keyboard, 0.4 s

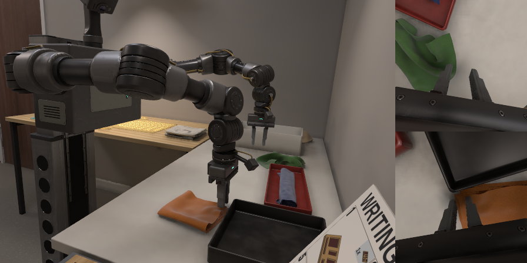R 91 355 692, 4 100 2, -45 3 -89, 18. L 279 280 1103, 0 100 0, -99 0 13, 34. Base. Camera 1161, 1 22 98, 100 -5 0

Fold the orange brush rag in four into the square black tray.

R> r15 w5 i1 e1 z4
